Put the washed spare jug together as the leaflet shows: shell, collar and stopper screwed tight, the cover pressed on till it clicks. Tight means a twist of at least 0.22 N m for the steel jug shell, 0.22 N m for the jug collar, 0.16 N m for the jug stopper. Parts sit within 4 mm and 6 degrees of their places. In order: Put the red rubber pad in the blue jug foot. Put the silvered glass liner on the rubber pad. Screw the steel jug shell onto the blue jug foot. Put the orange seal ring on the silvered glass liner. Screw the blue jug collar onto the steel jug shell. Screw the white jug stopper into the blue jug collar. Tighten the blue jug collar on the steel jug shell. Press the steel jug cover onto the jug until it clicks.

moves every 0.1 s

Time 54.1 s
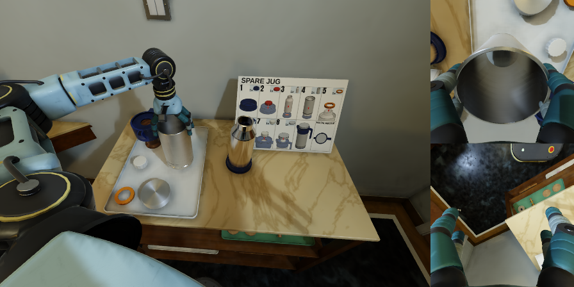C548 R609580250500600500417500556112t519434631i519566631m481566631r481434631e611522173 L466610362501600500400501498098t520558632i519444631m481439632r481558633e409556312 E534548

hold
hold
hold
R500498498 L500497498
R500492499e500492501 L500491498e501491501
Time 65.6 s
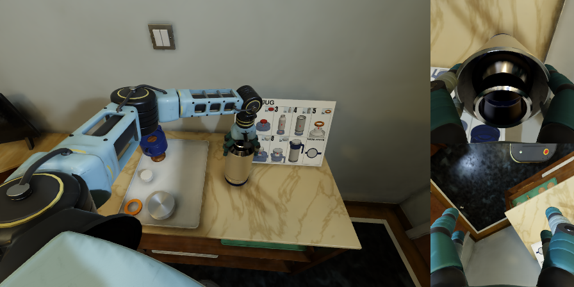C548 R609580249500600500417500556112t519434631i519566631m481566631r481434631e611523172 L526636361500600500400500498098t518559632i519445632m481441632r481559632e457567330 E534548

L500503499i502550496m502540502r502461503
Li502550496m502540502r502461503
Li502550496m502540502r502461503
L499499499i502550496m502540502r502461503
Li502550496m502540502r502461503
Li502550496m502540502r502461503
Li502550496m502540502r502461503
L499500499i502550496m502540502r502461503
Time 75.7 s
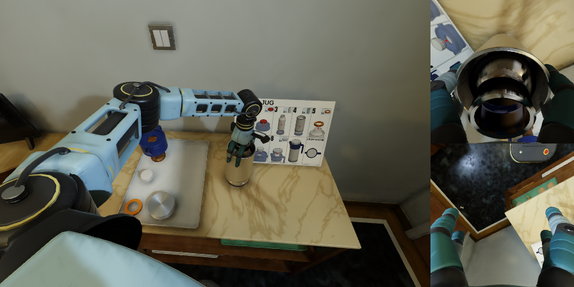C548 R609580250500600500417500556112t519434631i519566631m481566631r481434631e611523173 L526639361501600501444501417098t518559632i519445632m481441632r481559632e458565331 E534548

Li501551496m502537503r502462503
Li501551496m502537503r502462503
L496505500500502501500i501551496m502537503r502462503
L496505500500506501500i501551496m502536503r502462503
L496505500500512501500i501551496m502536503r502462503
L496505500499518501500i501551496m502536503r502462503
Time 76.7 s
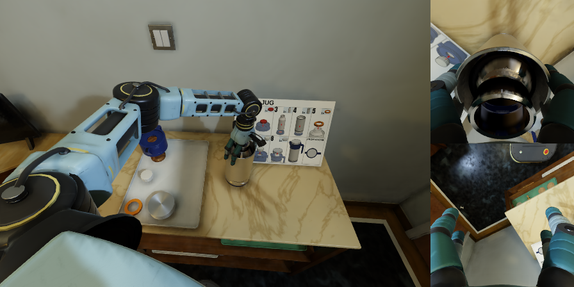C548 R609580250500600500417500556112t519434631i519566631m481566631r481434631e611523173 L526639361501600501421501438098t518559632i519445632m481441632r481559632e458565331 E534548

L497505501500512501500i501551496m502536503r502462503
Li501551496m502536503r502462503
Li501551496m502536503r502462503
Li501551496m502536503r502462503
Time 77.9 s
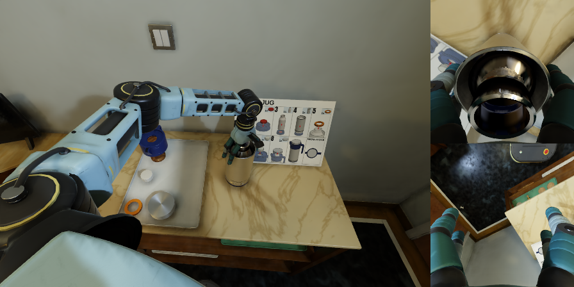C548 R609580250500600500417500556112t519434631i519566631m481566631r481434631e611522173 L526639361500600500415500447110t519565631i519439631m481436631r481565632e459565330 E534548

L498498500
L498498500m500503502r500497501
L499497500t499498501i500502501
L499495500t499497501m500504502
L499493499i500503501m500505502r500497501
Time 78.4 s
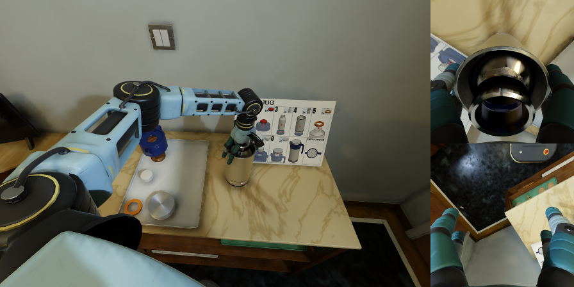C548 R609580250500600500417500556112t519434631i519566631m481566631r481434631e611523172 L526638361500600500415500447111t518565632i519438631m481435632r481564632e459564330 E534548

L499491499r500497501
L499492499500498500500t500497501m500505502r500497501
L499494499500489500500i500503501r500497501e503496501
L499497500500476500500m500504501e501496500
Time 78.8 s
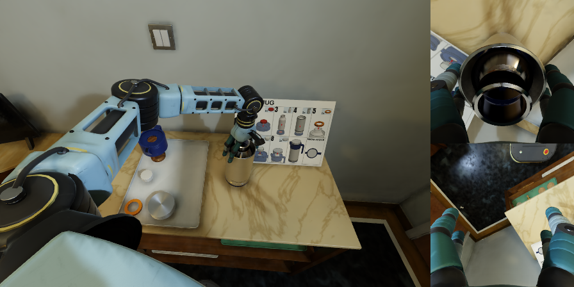C548 R609580250500600500417500556112t519434631i519566631m481566631r481434631e611523172 L526636361500600500417500444108t518563632i519440632m481438633r481562633e458563330 E534548

L499499499500459500500m500503501
L499499499500446500500
L499499499500438500500t500499500
L499499499500436500500r500499500
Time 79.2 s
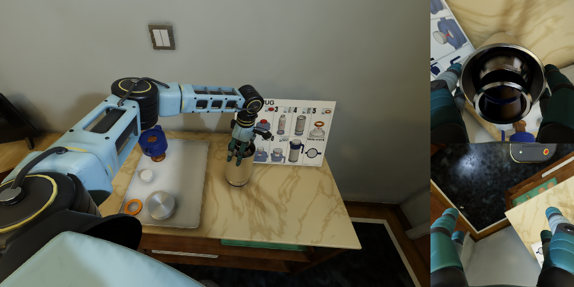C548 R609580250500600500417500556112t519434631i519566631m481566631r481434631e611523172 L526636361500600500459500409107t518563632i519440632m481439633r481562633e459563330 E534548

L499500499500435500500i500501500m500501500
L499500499500435500500
L499500500500434500500r500499501
L499500500500434500500
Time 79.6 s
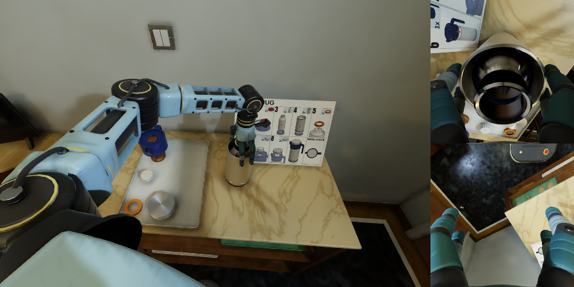C548 R609580250500600500417500556112t519434631i519566631m481566631r481434631e611523172 L527636361500600500533500406107t518563632i519440632m481439633r481562632e459563330 E534548

L499500500500434500500m500501500r500500501
L499500500501435500500m500500499
L499500500501435500500t500500501e501498500
L499500500500435500500m500499500
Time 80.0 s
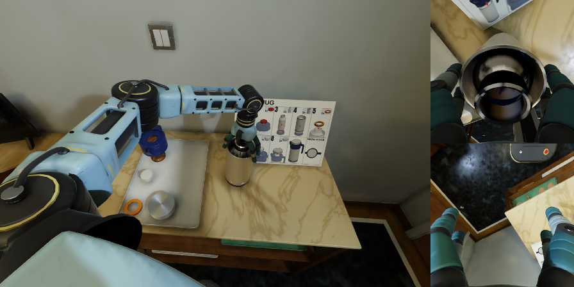C548 R609580250500600500417500556112t519434631i519566631m481566631r481434631e611523173 L527636361500600500589500455107t518563632i519440632m481439632r481564633e458564330 E534548

L499500500500434500500i500499500r500497500
L499500500500434500500t500499500
L499500500500434500500
L499500499500435500500t500500499
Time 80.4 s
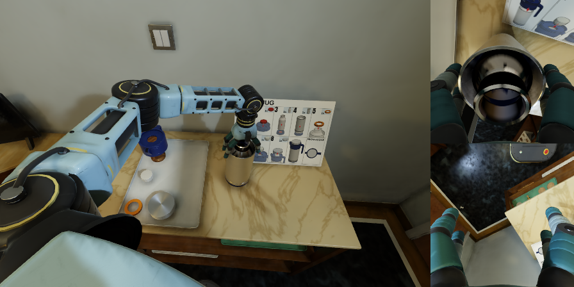C548 R609580250500600500417500556112t519434631i519566631m481566631r481434631e611523172 L527636361500600500596500529108t518563633i519439632m481436632r481562632e458564330 E534548

L499500499500435500500i500501500
L499500499500435500500
L499500499500435500500m500502501r500499501
L499500499500434500500
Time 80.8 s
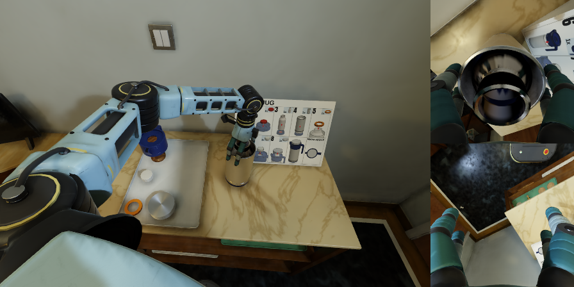C548 R609580250500600500417500556112t519434631i519566631m481566631r481434631e611523172 L527636361500600500549500587108t518563632i519439631m481436632r481562632e458565330 E534548

L499500499500434500500m500503501
L499500500500434500500e502500500
L499500500500435500500
L499500500500435500500i500502500
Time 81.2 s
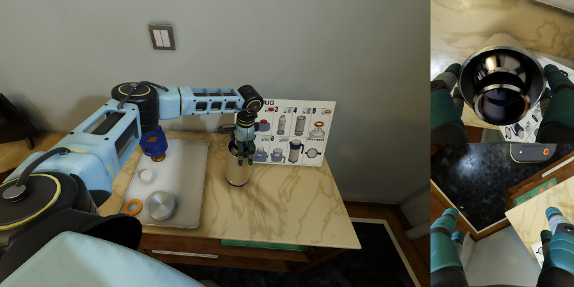C548 R609580250500600500417500556112t519434631i519566631m481566631r481434631e611523173 L526636362500600500474500597108t518564632i519439631m481437632r481563633e458565330 E534548

L500500500500435500500m500503501
L499500500500434500500
L499500500500434500500
L499500500500437500500i500501501m500503501
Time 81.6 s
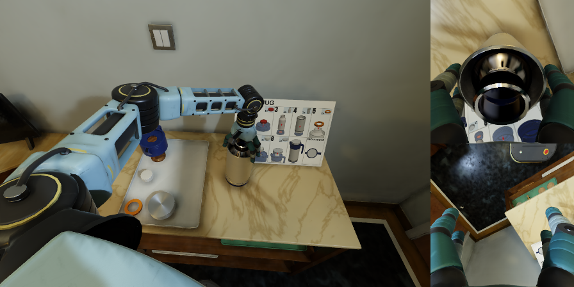C548 R609580250500600500417500556112t519434631i519566631m481566631r481434631e611523173 L526636362500600500415500552108t518564632i519440631m481437632r481563633e458566330 E534548

L499500500500446500500
L499500500500459500500
L498500500500475500500i500502501r500498500
hold
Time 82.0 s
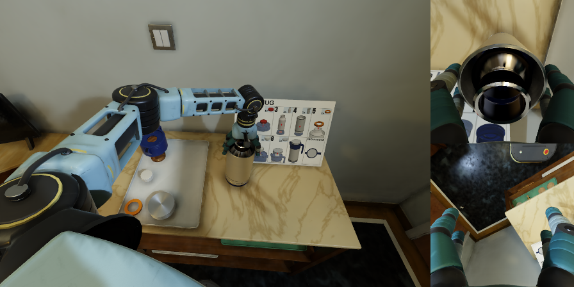C548 R609580250500600500417500556112t519434631i519566631m481566631r481434631e611523173 L526636361500600500400500501108t518564632i519439631m481438633r481563633e458566330 E534548

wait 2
L499500499
Li500501500m500498499r500501499
Lt500497499i500499500m500497499r500502499
Lr500503499
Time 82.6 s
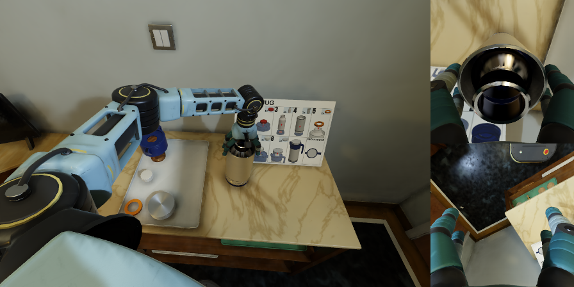C548 R609580250500600500417500556112t519434631i519566631m481566631r481434631e611523172 L526636361500600500400500498108t518563632i519439631m481436632r481563632e458566330 E534548

Lt500496500m500498499
Lt500495500
Lt500495500
Lt500495501i500510503m500509503r500490503
Lt500485502i500529504m500527505r500472505
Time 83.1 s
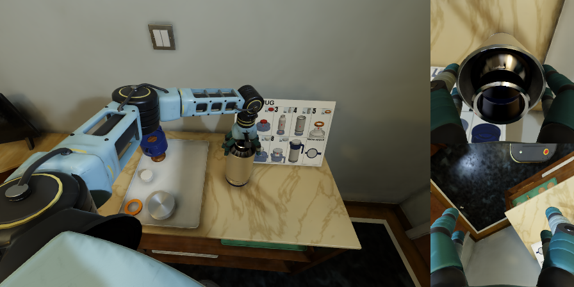C548 R609580250500600500417500556112t519434631i519566631m481566631r481434631e611523172 L526636361500600500400500498104t518557631i519437631m481436632r481564632e458566330 E534548

Lt500474502i500546501m500544504r500456503
Lt500471502i500547500m500543502r500457501
Li500545500m500541502
Li500544500
hold
Lm500540502
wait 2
L499501499
L499502499500502500500
L499503498500508500500
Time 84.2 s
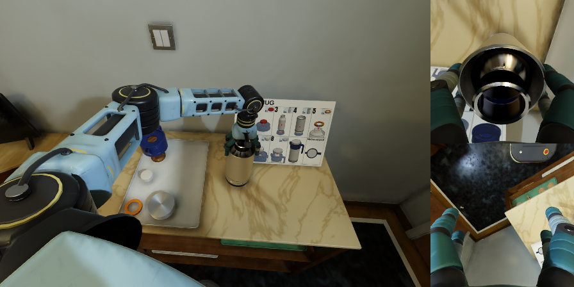C548 R609580250500600500417500556112t519434631i519566631m481566631r481434631e611523172 L526636361500600500400500499097t519556631i519442632m481442633r481557633e458567330 E534548

L499503499500517500500
L498503499499529500500
L498503499499539500500
L498503499500545500500e501497501
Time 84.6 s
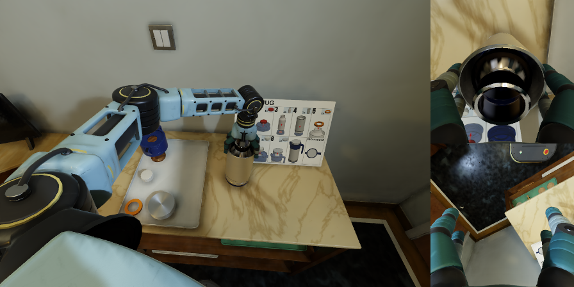C548 R609580250500600500417500556112t519434631i519566631m481566631r481434631e611523173 L526636361500600500403500526097t519556631i519442632m481442633r481557633e458567330 E534548

L499503499500547500500
L499503499500547500500
L498503499500547500500
L499503499500547500500
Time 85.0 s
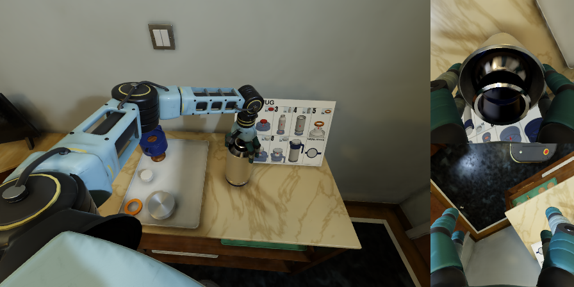C548 R609579250500600500417500556112t519434631i519566631m481566631r481434631e611522173 L527636362500600500431500572097t519556631i519442632m481442633r481557633e458565330 E534548

L499503499500547500500
L499503499500547500500
L499503499500547500500i501544500m501539502r501459501
L498503499500547500500
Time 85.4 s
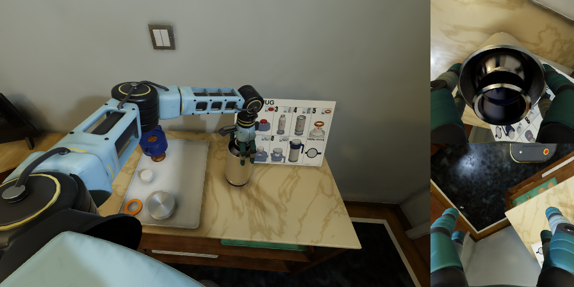C548 R609579250500600500417500556112t519434631i519566631m481566631r481434631e611523173 L527636362501600500478500598097t519556631i519442632m481442633r481557633e458565330 E534548

L498504499500547501500
L498504499500547501500
L498504499500547501500
L498504499500547500500
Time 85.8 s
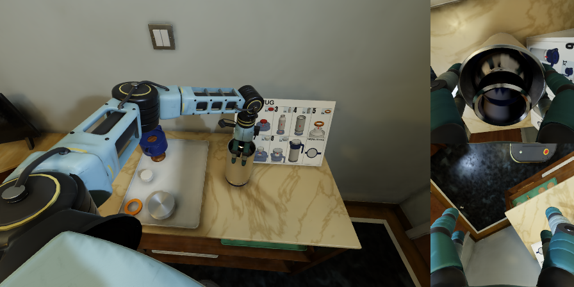C548 R609580250500600500417500556112t519434631i519566631m481566631r481434631e611522173 L527636362500600500532500595097t519556631i519442632m481442633r481557633e458565330 E534548

L498504499500547500500
L498504499500547500500
L498504499500547500500t499472501i501544500m501538502r501459501
L498504499500547500500
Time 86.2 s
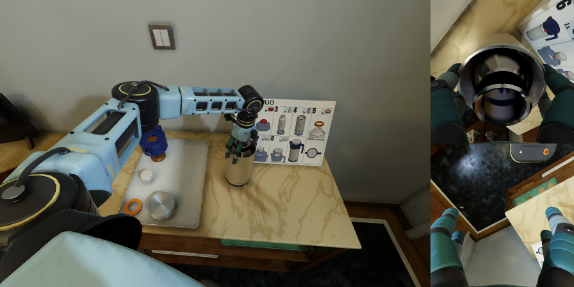C548 R609580250500600500417500556112t519434631i519566631m481566631r481434631e611522173 L527636361500600500577500564097t519556631i519442632m481442633r481557633e458565330 E534548

L498504500500547500500
L498504500500547500500
L498504500500547500500e502497500
L498504500500547500500
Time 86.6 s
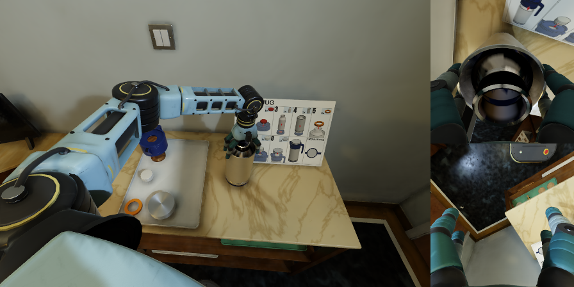C548 R609580250500600500417500556112t519434631i519566631m481566631r481434631e611522173 L527636361500600500599500515097t519555631i519442632m481442633r481557633e459564331 E534548

L498504500501547500500t499472501i501544500m501538502r501459501
L498504500501547500500i501544500m501538502r501459501
L498504500500547500500i501544500m501538502r501459501
L498505500500547500500i501544500m501538503r501459501
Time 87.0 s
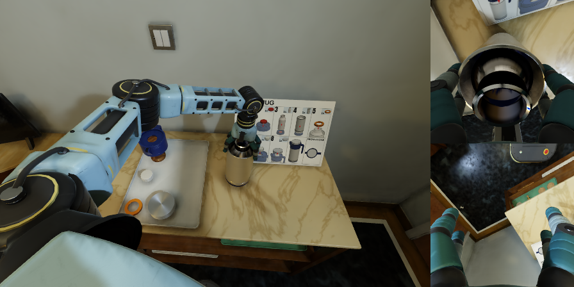C548 R609580250500600500417500556112t519434631i519566631m481566631r481434631e611523173 L527636361500600500592500461097t519555631i519442632m481442633r481557633e459564331 E534548

L498505500500547500500i501544500m501538503r501459501
L498505500500547500500i501544500m501538503r501459501
L498505500500547500500t499471501i501544500m501538502r501459501
L498505500500547500500i501544500m501538502r501459501
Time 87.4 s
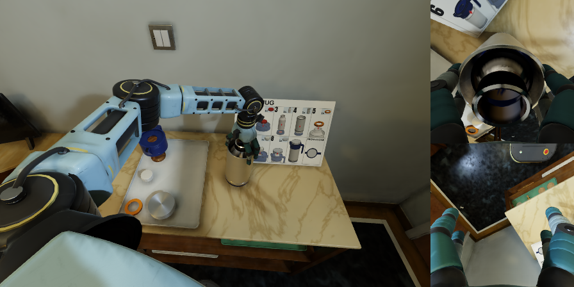C548 R609580250500600500417500556112t519434631i519566631m481566631r481434631e611523173 L527637361500600500559500419097t519555631i519442632m481441633r481557633e459564331 E534548

L499505500500547500500i501544500m502538503r501459501
L499505500500547500500i501544500m502538503r502459501
L499505500500547500500i501544500m502538503r502459501
L499505500500547500500i502544500m502538503r502459501
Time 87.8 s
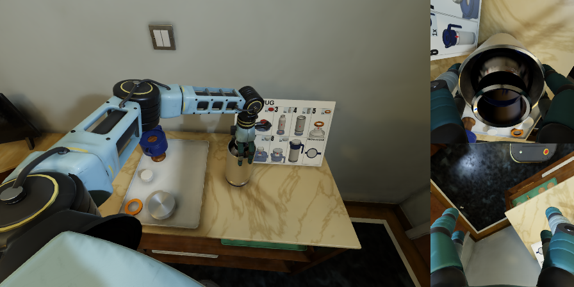C548 R609580250500600500417500556112t519434631i519566631m481566631r481434631e611523173 L527637361500600500508500400097t519555631i519442632m481441633r481557633e459564331 E534548

L499505500500547500500i502544500m502538503r502459501
L499505500500547500500i502544500m502538503r502459501
L499505500500547500500i502544500m502538503r502459501
L499506500500547500500i502544500m502537503r502459501
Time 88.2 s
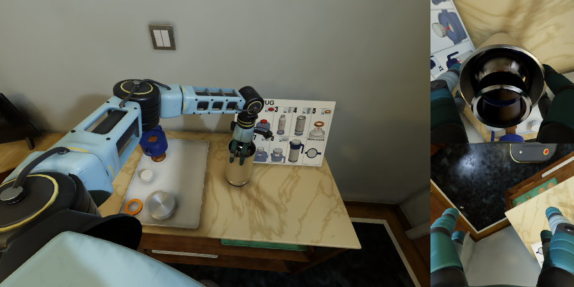C548 R609580250500600500417500556112t519434631i519566631m481566631r481434631e611522173 L527637361500600500455500411097t519555631i519442632m481441633r481557633e459564331 E534548

L499506500500546500500i502544500m502537503r502459501
L499505500500539500500i502544500m502537503r502459501
L499505500500530500500i502544500m502537503r502459501
L499505500500518500500i502544500m502537503r502459501
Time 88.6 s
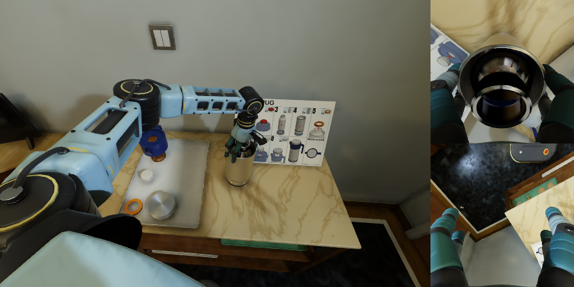C548 R609580250500600500417500556112t519434631i519566631m481566631r481434631e611522173 L527637361500600501419500441097t519555631i519442632m481441633r481557633e459564331 E534548

Li502544500m502537503r502459501
Li502544500m502537503r502459501
Li502544500m502537503r502459501
Li502544500m502537503r502459501
Li502544500m502537503r502459501
L499504500i502544500m502537503r502459501
L499501500i502544500m502537503r502459501
L499500499i502544500m502537503r502459501
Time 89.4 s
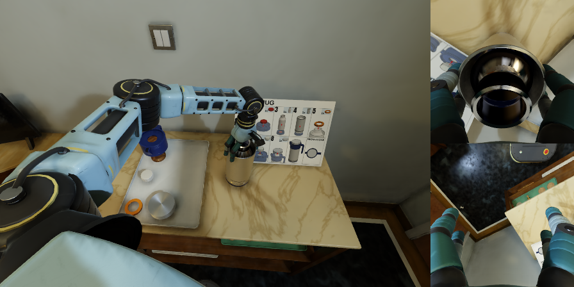C548 R609580250500600500417500556112t519434631i519566631m481566631r481434631e611522173 L527637361500600501415500447097t519555631i519442632m481441633r481557633e459564331 E534548

Li502544500m502537503r502459501
Li502544500m502536503r502459501
Li502544500m502536503r502459501
Li502544500m502536503r502459501
Li502544500m502536503r502459501
Lt499472502i502538502m502533503r502463502
Lt499484503i502529503m502523504r502476503
Lt499504500i501501501m501497499r501502500
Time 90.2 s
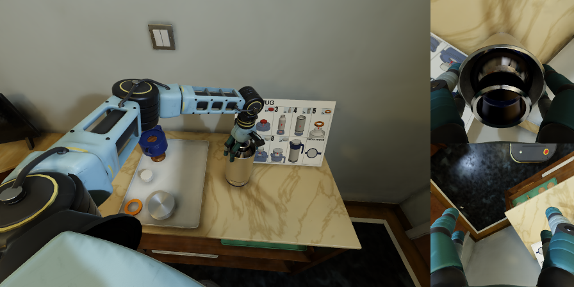C548 R609580250500600500417500556112t519434631i519566631m481566631r481434631e611523172 L526637361500600501415500447098t518556632i519442632m481441633r481557633e459563330 E534548

Lt500528490i500475490m500477489r500526489
Lt500531486i500469484m500471484r500534481
Lt501527485i500471483m500472483r500531481
Lt500515489i500482487m500481487
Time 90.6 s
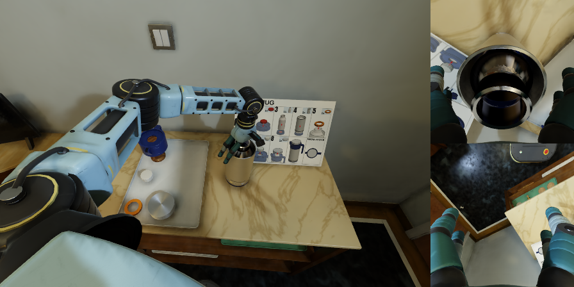C548 R609580250500600500417500556112t519434631i519566631m481566631r481434631e611523172 L526637361500600500415500447112t518586619i519415620m481416621r481587619e459563330 E534548

Lt500509493i500491492
hold
L499500500500498499500t500492505i500506504m500507504r500492505
L499500500500489499500t500487509i500513509m500513509r500486509
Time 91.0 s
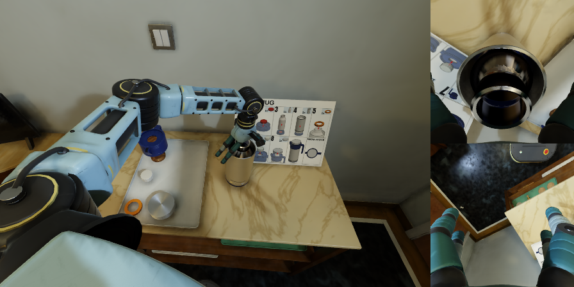C548 R609580250500600500417500556112t519434631i519566631m481566631r481434631e611523172 L526637361500600500415500447112t518592614i519409616m481407614r481593614e459563330 E534548

L499500500500476500500t500487508i500513508m500512507r500488507
L499499499500459500500t500488508i500512508m500511507r500489507e502499500
L500499499500446500500t500496502i500509505m500510506r500491506
L499499499500438500500t500495503m500503502r500496502
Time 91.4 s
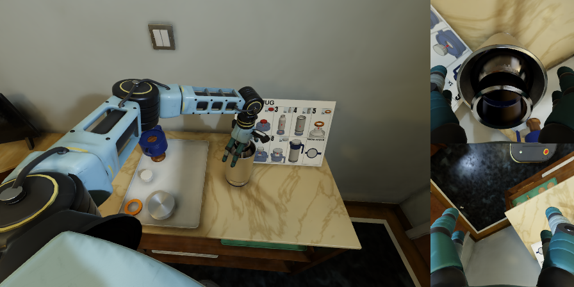C548 R609580250500600500417500556112t519434631i519566631m481566631r481434631e611523172 L526637361500600500442500418112t518577625i519423625m481421624r481579624e459563330 E534548

L499499499500436500500t500498501m500503501r500497501
L499499499500435500500t500494504i500508504m500508504r500492504
L499500500500435500500t501500500i500499500m500502501r500499501
L499500500500435500500t500494502i500510504m500511505r500490504
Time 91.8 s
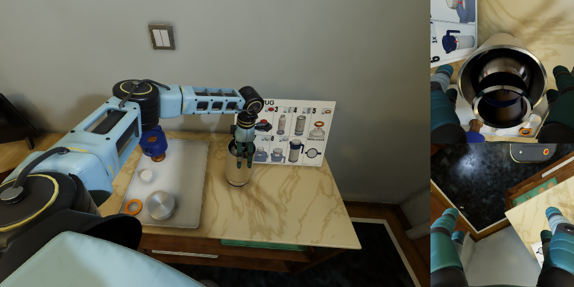C548 R609580250500600500417500556112t519434631i519566631m481566631r481434631e611523172 L527637361500600500514500401112t519573627i519429628m481427627r481573627e459564330 E534548

L498500499500435500500t500501500i500497499m500499500r500501500e501500500
L498500499500434500500
L498500499501434500500
L499500500501434500500
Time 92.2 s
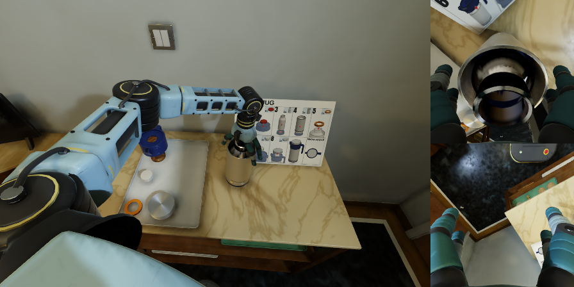C548 R609580250500600500417500556112t519434631i519566631m481566631r481434631e611523172 L527637361500600500579500439112t519574627i519427627m481427627r481573627e459564330 E534548

L499500499501435500500
L499499499500435500500
L499499499500435500500
L499499499500435500500e502499500
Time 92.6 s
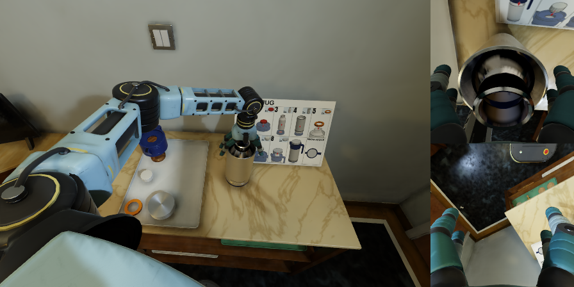C548 R609580250500600500417500556112t519434631i519566631m481566631r481434631e611523172 L527637361500600500599500510112t519574627i519426627m481426627r481574627e458565330 E534548

L500500499500435500500
L500499499500435500500
L500499499500435500500
L499499499500434500500
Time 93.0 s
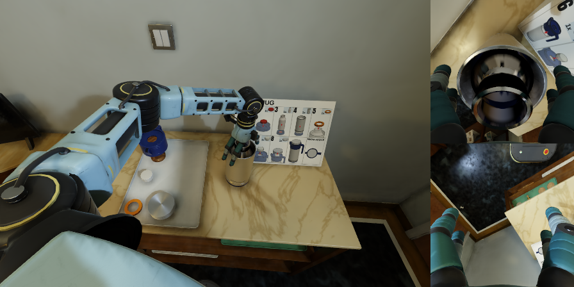C548 R609580250500600500417500556112t519434631i519566631m481566631r481434631e611523172 L527637361500600500565500576112t519574627i519426627m481426627r481574627e459565330 E534548

L499499499500434500500
L499499500500434500500
L499499500500435500500
L499500499500435500500
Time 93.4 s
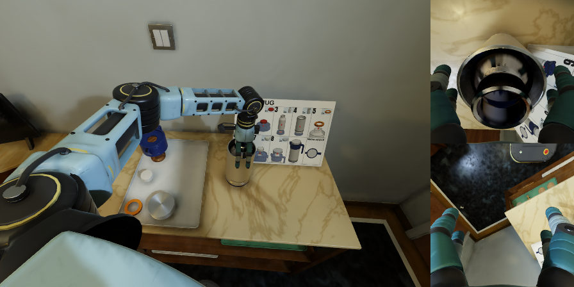C548 R609580250500600500417500556112t519434631i519566631m481566631r481434631e611523172 L527637361500600500493500600112t519574627i519426627m481426627r481574627e459565330 E534548

L499500499500435500500
L499500499500435500500e501499500
L499500499500435500500
L499500499500435500500
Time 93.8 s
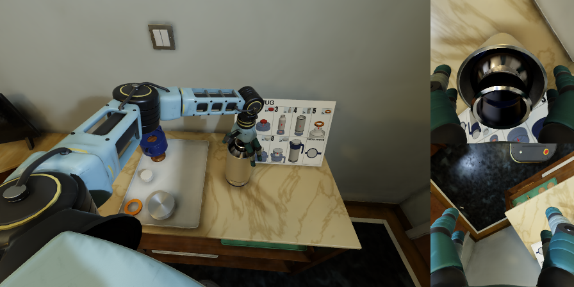C548 R609580250500600500417500556112t519434631i519566631m481566631r481434631e611523172 L527637361500600500426500568112t519574627i519426627m481426627r481574627e459565330 E534548

L499499499500437500500
L499499500500446500500
L499500500500459500500
L499500499500475500500
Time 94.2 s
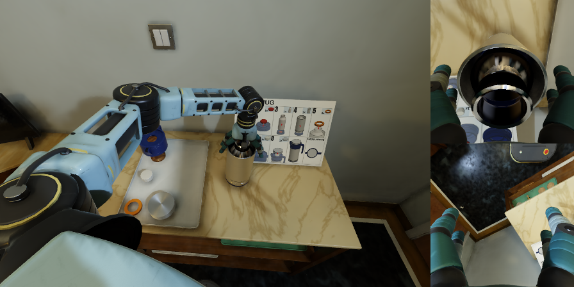C548 R609579250500600500417500556112t519434631i519566631m481566631r481434631e611523172 L527637361500600500400500509112t519574627i519426627m481426627r481574627e459566330 E534548

hold
hold
hold
hold
Lt500492504i500507504m500505503r500495503
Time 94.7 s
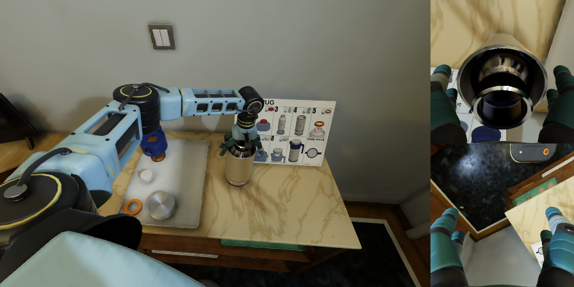C548 R609579250500600500417500556112t519434631i519566631m481566631r481434631e611523172 L527637361500600500400500498112t519574627i519426627m481426627r481574627e459566330 E534548

hold
Lt500493503i500507503m500505503r500495503
Lt500495502i500507502m500505503r500494503
Lt500496501i500506501m500506502r500494502
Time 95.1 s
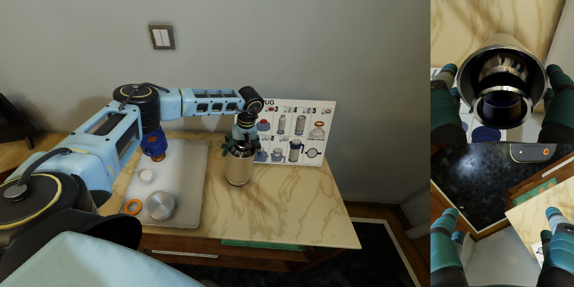C548 R609579250500600500417500556112t519434631i519566631m481566631r481434631e611523172 L526637361500600500400500498112t519566631i519434631m481432630r481568630e459566330 E534548

Lt500494500i500506500m500506501r500495501
Li500505500m500505500r500494500
Lt500502500i500505500m500505500r500495500
Li500500501m500499500r500495500
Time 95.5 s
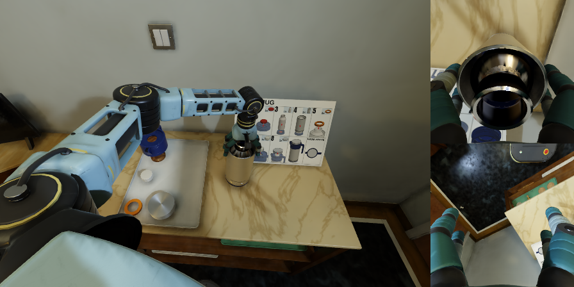C548 R609579250500600500417500556112t519434631i519566631m481566631r481434631e611523172 L526637361500600500400500499106t519562631i519440631m481438631r481561631e459566330 E534548

Li500499500r500498500
Lt500486503i500518503m500518504r500483504
Lt500474503i500536502m500537503r500466503
Lt500467502i500548498m500548500r500454499
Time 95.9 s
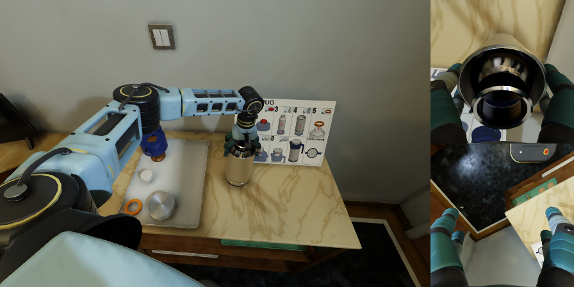C548 R609579250500600500417500556112t519434631i519566631m481566631r481434631e611523172 L526637361500600500400500498100t519559632i519443632m481441632r481557632e459566330 E534548

Lr500454498
Lr500455498
Lr500456499
Lm500545499
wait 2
L499501499
L499503499
L499504499
hold
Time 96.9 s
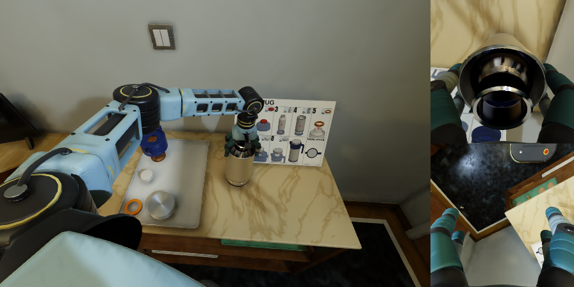C548 R609579250500600500417500556112t519434631i519566631m481566631r481434631e611523173 L527637361500600500400500498098t519558632i519444632m481442632r481556632e459566330 E534548

hold
L499504500500501500500
L499504500500505500500
L499504500500511500500
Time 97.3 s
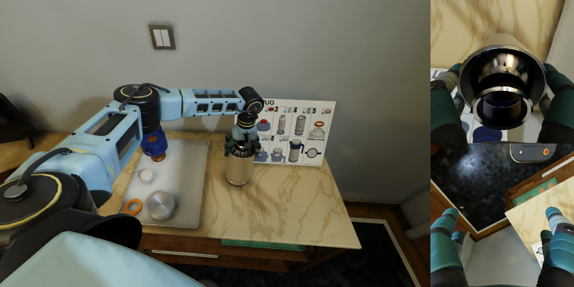C548 R609580250500600500417500556112t519434631i519566631m481566631r481434631e611522173 L527637362500600501400500501098t519558632i519444632m481442632r481556632e459566330 E534548

L499504499500518500500
L498504499499524500500
L498504499499528500500
L499504499500530500500
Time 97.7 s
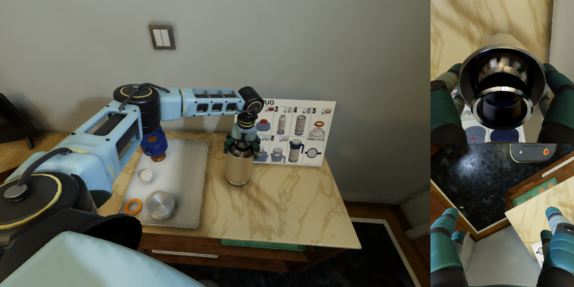C548 R609580250500600500417500556112t519434631i519566631m481566631r481434631e611522173 L527637361500600500404500528098t519558632i519444632m481442632r481556632e459566330 E534548

L499504499500530500500
L499504499500529500500
L499504499499525500500
L499504499500520500500
